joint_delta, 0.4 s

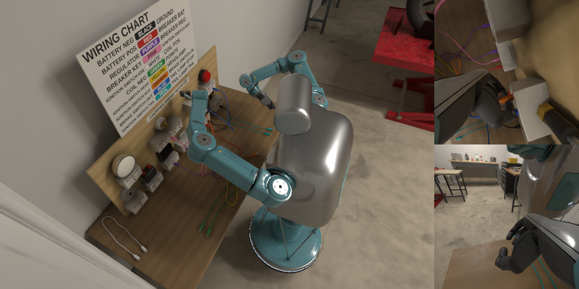R joints 116 61 -118 104 -61 111 90, 331 -390 919, -27 -51 -82, -82 57 -8, 11, tips 18 29 106, 18 66 107, 6 44 74. L joints 119 6 -102 71 -77 63 0, 620 -79 1027, 46 -74 -49, 12 -49 86, 4, tips 17 -33 106, 18 -58 108, 6 -45 62. Torso joints 230. Base. Camera 15 678 1927, 35 -52 -78, -87 -49 -6

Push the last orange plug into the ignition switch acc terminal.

R500500500500500500500499t500500500i500500500m499499500 L500500500501499499501507t500504500i500494500m500501507 B500500500
